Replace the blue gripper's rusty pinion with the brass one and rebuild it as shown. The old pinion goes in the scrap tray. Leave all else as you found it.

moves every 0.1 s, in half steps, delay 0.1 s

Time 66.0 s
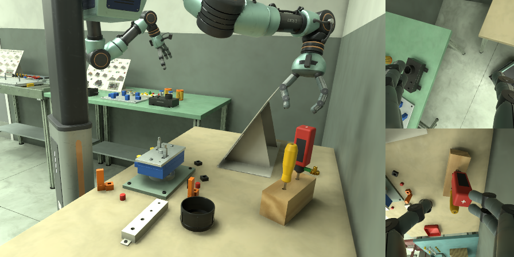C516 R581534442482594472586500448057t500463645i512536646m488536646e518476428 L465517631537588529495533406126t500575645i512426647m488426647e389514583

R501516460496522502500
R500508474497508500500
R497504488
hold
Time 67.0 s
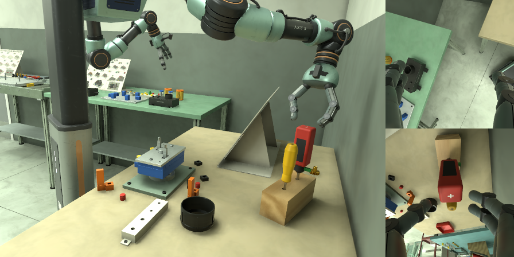C516 R582539432475593472574500433057t500463645i512536646m488536646e520477431 L465517631537588529495533406126t500575645i512426647m488426647e389514583

hold
hold
hold
R494522498503500500500
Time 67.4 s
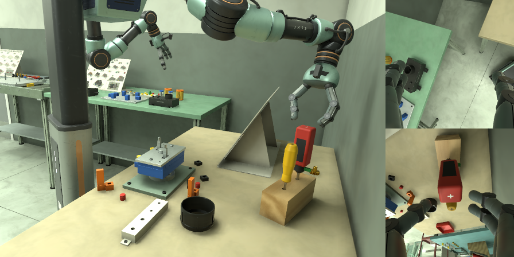C516 R583539432475593472574500433057t500463645i512536646m488536646e520477432 L465517631537588529495533406126t500575645i512426647m488426647e389514583

R494548495
R492562497
R497562500
R499558502
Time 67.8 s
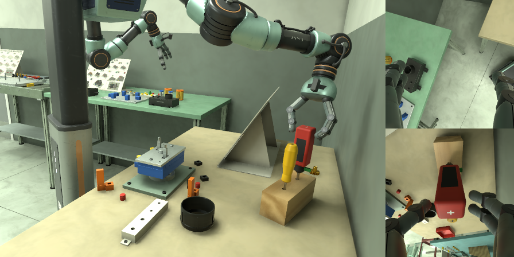C516 R582549431474593473574501433057t500463645i512536646m488536646e519480435 L465517631537588529495533406126t500575645i512426647m488426647e389514583

R497548500
R497536500
R497526500
R497512500
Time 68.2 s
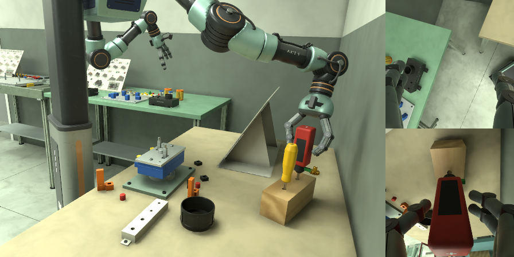C516 R582560432474593473574501433057t500463645i512536646m488536646e520484441 L465517631537588529495533406126t500575645i512426647m488426647e389514583

hold
hold
hold
Rt500508500i500492500m500492500
Rt500512500i500488500m500488500
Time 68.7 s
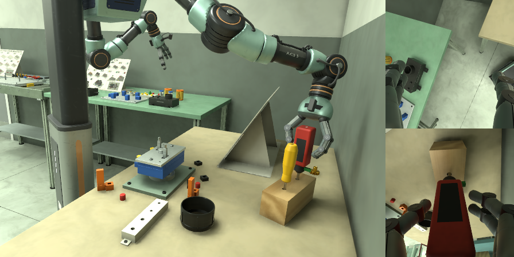C516 R582561432475593473574501433055t500464645i512535646m488536646e521484443 L465517631537588529495533406126t500575645i512426647m488426647e389514583

Ri500488500m500488500
Rt500504500i500497500m500497500
Rt500508498i500495499m500495499
Rt500520493i500486496m500487496
Rt500530487i500477492m500477492
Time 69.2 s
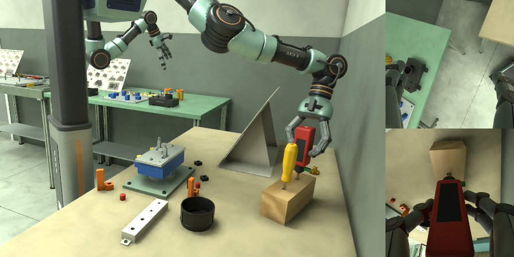C516 R582561432475593473574501433039t500472645i512528647m488528647e521484442 L465517631537588529495533406126t500575645i512426647m488426647e389514583

Ri500477492
Rt500529488i500475492m500475492
hold
hold
Rm500476492
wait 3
R496472499
R496448499
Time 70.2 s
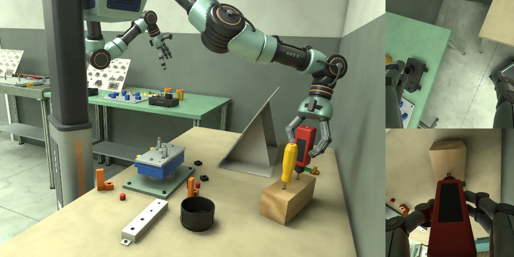C516 R582561432475593473574501433036t500474644i512527646m488527646e521484442 L465517631537588529495533406126t500575645i512426647m488426647e389514583

R496434499
R496434502
R496436502502498501500
R496436505502492501500
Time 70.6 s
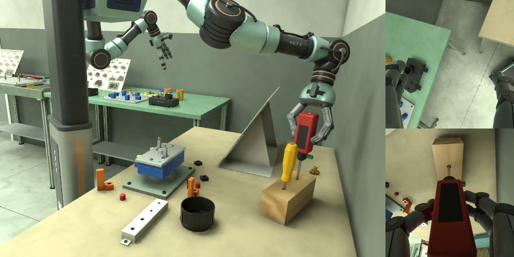C516 R582548431475593473575501433036t500474644i512527646m488527646e519480434 L465517631537588529495533406126t500575645i512426647m488426647e389514583

R493440525500466500500
R487444549500436500500
R480464571500420500500
R477484581500416500500
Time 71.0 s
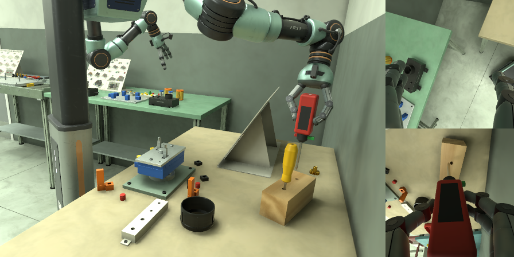C516 R581537438485593466592501462036t500474644i512527646m488527646e516477427 L465517631537588529495533406126t500575645i512426647m488426647e389514583

R476494585500418500500
R481494579500424500500
R485488562500438500500
R488484541500456500500
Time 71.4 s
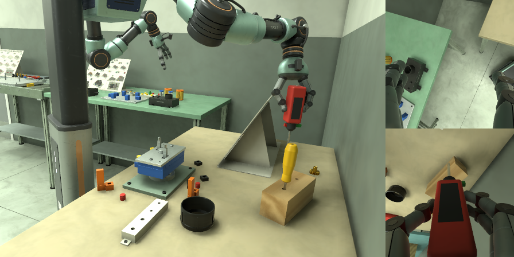C516 R578536454505593463599501514036t500474644i512527646m488527646e512482427 L465517631537588529495533406126t500575645i512426647m488426647e389514583

R491488518500478500500
hold
R497494500
hold
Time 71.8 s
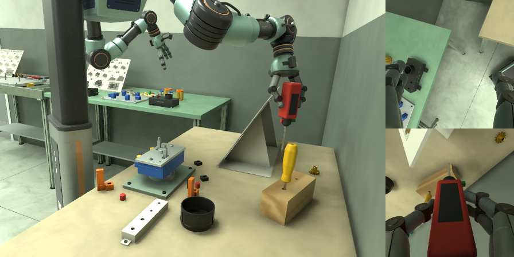C516 R577535459512593465594501534036t500474644i512527646m488527646e510483427 L465517631537588529495533406126t500575645i512426647m488426647e389514583

B499500499
B493504491
B482510477
B470518460
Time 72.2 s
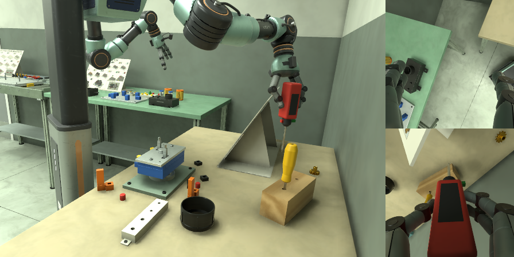C516 R576535458511593464595501532036t500474644i512527646m488527646e509483426 L466517631537588529494533406126t500575645i512426647m488426647e388514583

B459524446
B452528438
B448531431
B450530433
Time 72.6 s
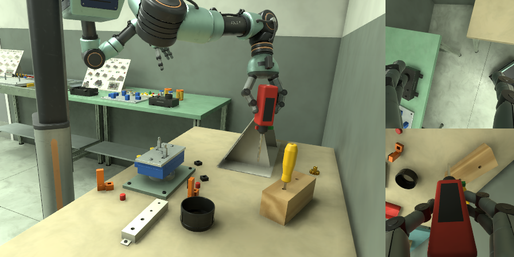C516 R548535432506593463598501518036t500474644i512527646m488527646e476482410 L464517619541588523480533408126t500575645i512426647m488426647e380514584

B452529435
B459525445
B471518459
B481511474
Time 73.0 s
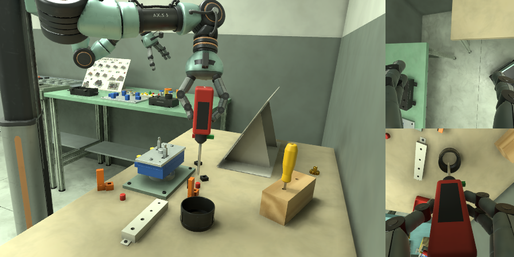C516 R506534406499593463600500499036t500474644i512527646m488527646e434483399 L459516606545588515464533413126t500575645i512426647m488426647e372514587

hold
hold
hold
hold
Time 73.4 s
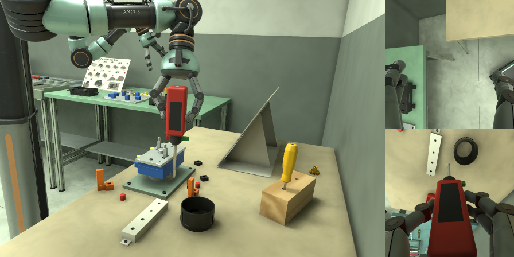C516 R496534402498593463600500495036t500474644i512527646m488527646e423483397 L458516603546588513460533415126t500575645i512426647m488426647e370514587

hold
hold
hold
hold
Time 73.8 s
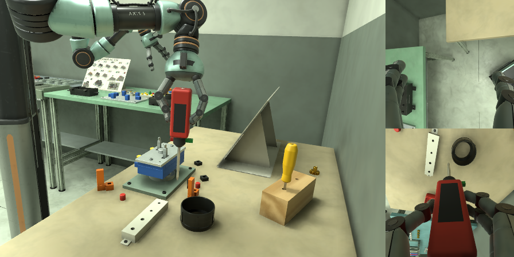C516 R498535401497593463600501495036t500474644i512527646m488527646e423483397 L459517603545588513460533415126t500575645i512426647m488426647e370514588

hold
R484496530500478500500 L502500501
R461494563500452500500
R441488588500434500500
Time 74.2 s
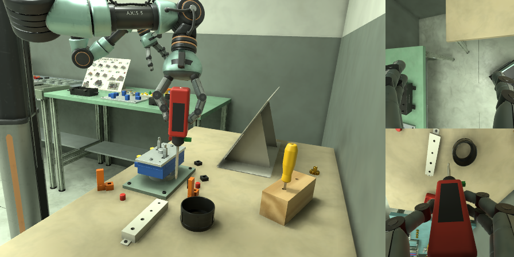C516 R495535406502593463600501506036t500474644i512527646m488527646e420482395 L460517603545588513460533415126t500575645i512426647m488426647e370514587

R431482601500424500500
R430476605500420500500
R437476600500422500500
R449484587502434501500
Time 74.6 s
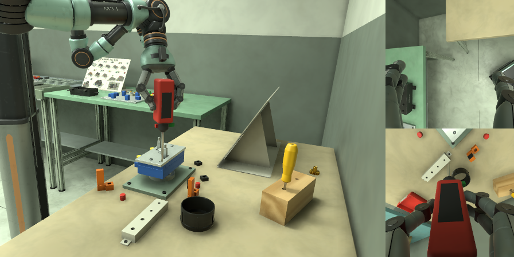C516 R484532424520593468585500553036t500474644i512527646m488527646e412480391 L459517603545588513460533415126t500575645i512426647m488426647e370514588

R460494570502446501500
R473508545502462501500
R484518520500476500500
R492520507
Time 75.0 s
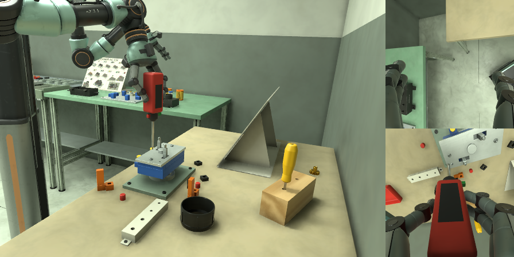C516 R476531439530593479557500582036t500474644i512527646m488527646e404485394 L459517603545588513460533415126t500575645i512426647m488426647e370514587

R496518502
hold
R499500502
hold
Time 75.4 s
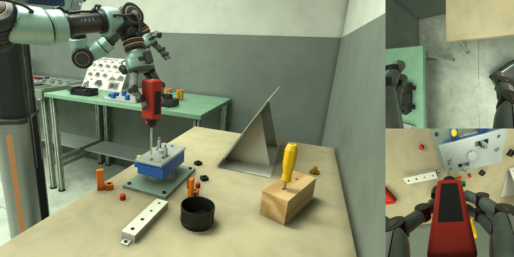C516 R475535440531593480553500585036t500474644i512527646m488527646e399489397 L459517603545588513460533415126t500575645i512426647m488426647e370514587

hold
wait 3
R497498500
hold
hold
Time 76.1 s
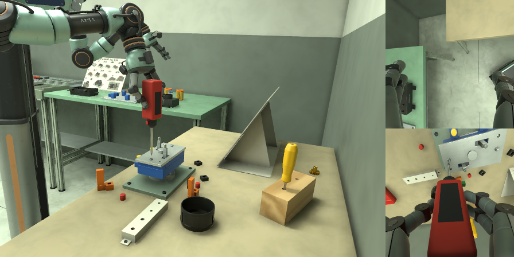C516 R475536440531593480553500585036t500474644i512527646m488527646e399489397 L459517603545588513460533415126t500575645i512426647m488426647e370514587

hold
R494500501503498500500
R494504501
R494508498503498500500
R494510501
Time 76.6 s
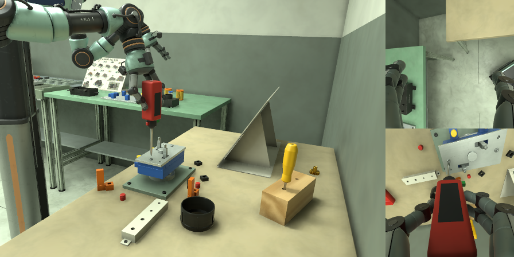C516 R475537440532593481552499585036t500474644i512527646m488527646e399487396 L459517603545588513460533415126t500575645i512426647m488426647e370514587

R496510502501498498500t500528489i500475491
R496512502
R497514500
R497518500
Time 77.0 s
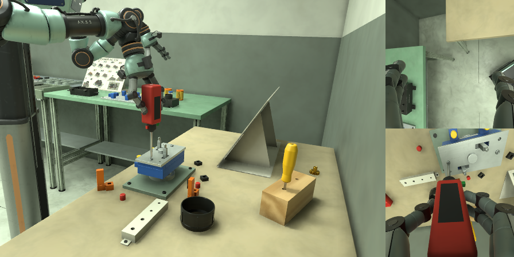C516 R475539440533593483551498586036t500474644i512527646m488527646e397487396 L459517603545588513460533415126t500575645i512426647m488426647e370514587

R497520498
R498518496t500529488i500476492
hold
hold
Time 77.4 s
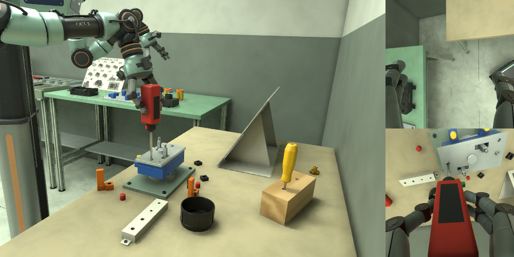C516 R474539441533593482551498586036t500474644i512527646m488527646e396489398 L458517604545588513460533415126t500575645i512426647m488426647e370514587

hold
hold
hold
R499516494
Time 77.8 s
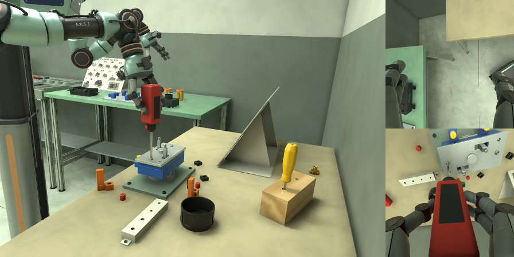C516 R474539441534593482551498586035t500475644i512527646m488527646e396489398 L458517604545588513460533415126t500575645i512426647m488426647e370514587

hold
hold
hold
R499516494
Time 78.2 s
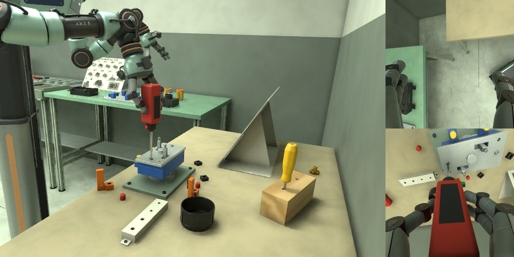C516 R474539441533593482551498586035t500475644i512527646m488527646e397489397 L459517604545588513460533415126t500575645i512426647m488426647e370514587

hold
hold
R499516494
hold
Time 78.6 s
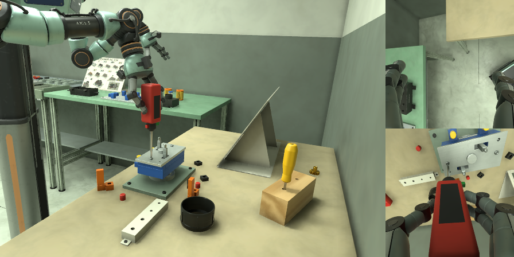C516 R474539441533593482551498586035t500475644i512527646m488527646e397488397 L458517604545588513460533415126t500575645i512426647m488426647e370514587

R499516494
hold
hold
R499516494
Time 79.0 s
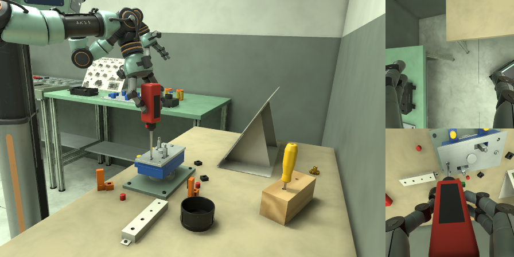C516 R474539441533593482551498586035t500475644i512527646m488527646e397488397 L459517604545588513460533415126t500575645i512426647m488426647e370514587

hold
R501516496
hold
hold
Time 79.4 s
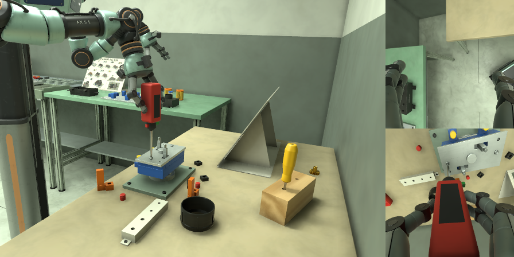C516 R474538441533593482551498586035t500475644i512527646m488527646e397488397 L459517604545588513460533415126t500575645i512426647m488426647e370514587

hold
hold
hold
hold
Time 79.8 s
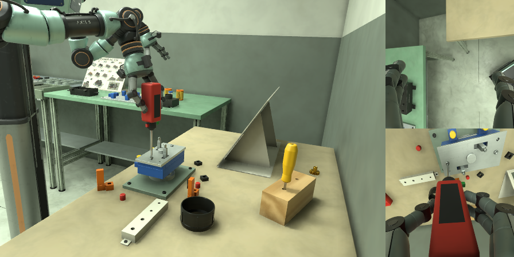C516 R474538441533593482551498586035t500475644i512527646m488527646e397488397 L458517604545588513460533415126t500575645i512426647m488426647e370514587

R499520494
R499518494
R498516493
R499504494
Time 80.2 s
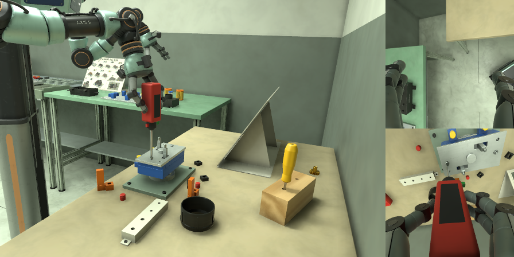C516 R474538441533593482551498586035t500475644i512527646m488527646e397488397 L458517604545588513460533415126t500575645i512426647m488426647e370514587

R499492494
R501482496
R498476499
R495480503
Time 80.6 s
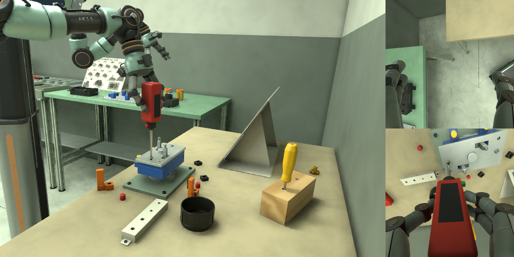C516 R475537440532593483551498586036t500474644i512527646m488527646e400484393 L459517603545588513460533415126t500575645i512426647m488426647e370514588

R495488503
R496492502
hold
hold
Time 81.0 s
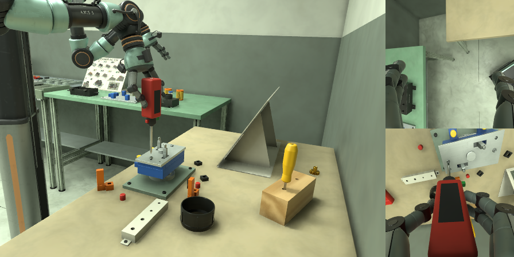C516 R474534440532593483551498586036t500474644i512527646m488527646e402481391 L459516603545588513460533415126t500575645i512426647m488426647e370514588

hold
hold
R502476520500490500500
R509458537500478500500
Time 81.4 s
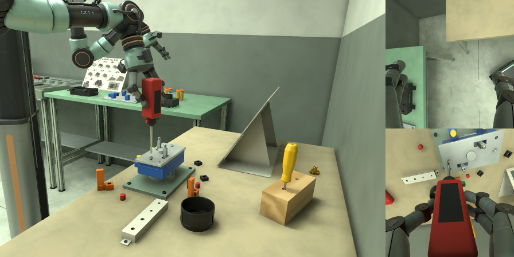C516 R475535440532593483551498586036t500474644i512527646m488527646e402481391 L459517603545588513460533415126t500575645i512426647m488426647e370514588

R516462551500474500500
R521478557500474500500
R520486562501476498500
R522490566500474497500
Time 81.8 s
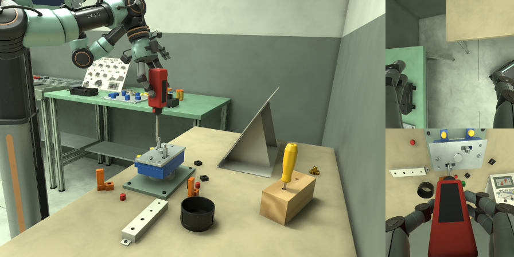C516 R478528450534593489535498594036t500474644i512527646m488527646e403495404 L459517603545588513460533415126t500575645i512426647m488426647e370514587

R524496573498470499500
R525502575500470500500
R522514563500480500500
R515522545501488498500
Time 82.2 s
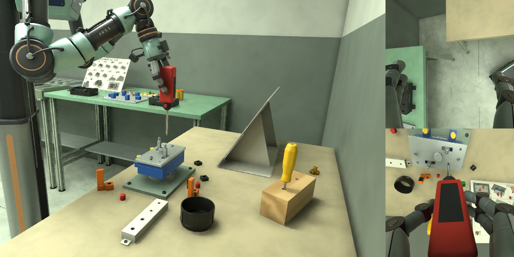C516 R484528464536593496516498599036t500474644i512527646m488527646e401512434 L459517603545588513460533415126t500575645i512426647m488426647e370514587

R506524522
R498522506
R496520499500500500500
R497514498
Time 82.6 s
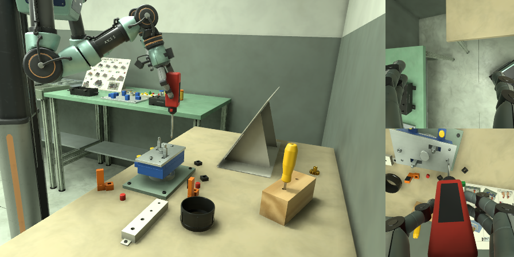C516 R487533471537593499510497599036t500474644i512527646m488527646e399515447 L459517604545588513460533415126t500575645i512426647m488426647e370514587

hold
hold
hold
hold
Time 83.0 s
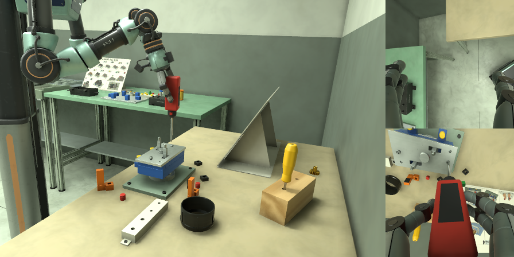C516 R487536471536593499510497599036t500474644i512527646m488527646e398515447 L459517604545588513460533415126t500575645i512426647m488426647e370514587

hold
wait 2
R498498499
hold
hold
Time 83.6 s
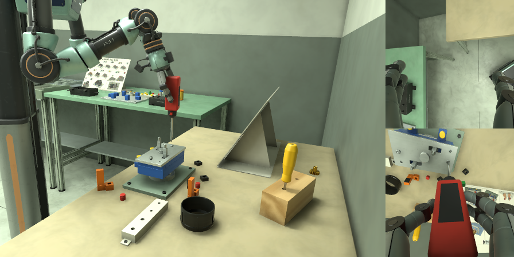C516 R487536471536593499510497599036t500474644i512527646m488527646e398515447 L459517604545588513460533415126t500575645i512426647m488426647e370514587

R497502500
R498506499498500499500
R498508499
R498510499
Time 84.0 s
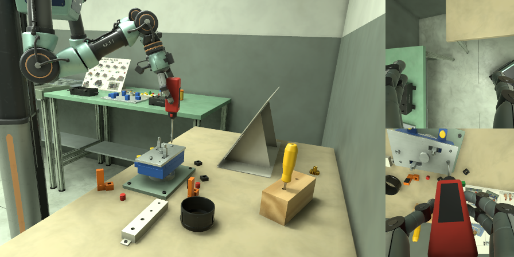C516 R487537471537593498510498599036t500474644i512527646m488527646e397515447 L459517603545588513460533415126t500575645i512426647m488426647e370514587

R497512500
R497512500
R497514500
R497520498
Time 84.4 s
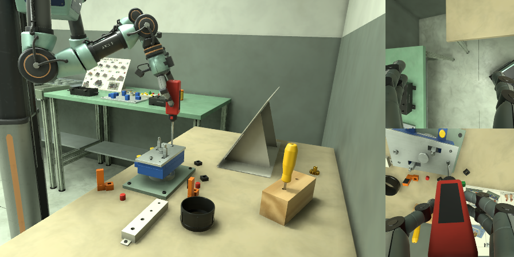C516 R487539471538593498510498599036t500474644i512527646m488527646e396515448 L459517604545588513460533415126t500575645i512426647m488426647e370514587

R497522498
hold
hold
hold
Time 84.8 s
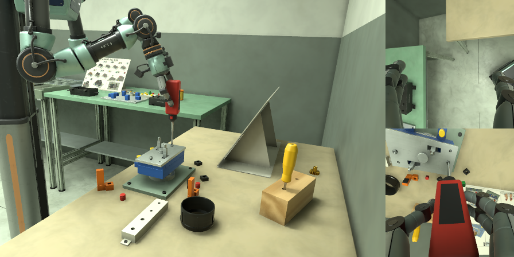C516 R487539471539592498510498599035t500475644i512527646m488527646e395515448 L458517604545588513460533415126t500575645i512426647m488426647e370514587

hold
hold
hold
R498520496
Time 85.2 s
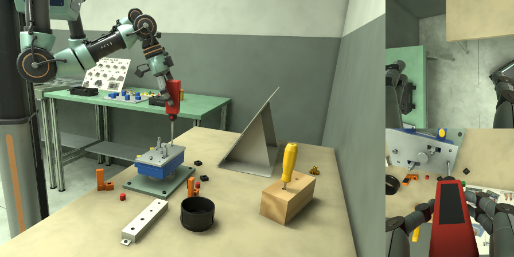C516 R487539471539592498510498599035t500475644i512527646m488527646e396515448 L458517604545588513460533415126t500575645i512426647m488426647e370514587

hold
hold
hold
R497520498
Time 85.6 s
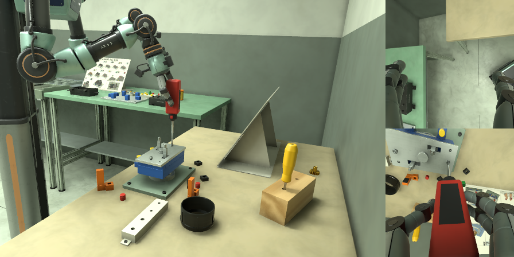C516 R487539471539592498510498599035t500475644i512527646m488527646e396515447 L458517604545588513460533415126t500575645i512426647m488426647e370514587

hold
hold
R498520496
hold
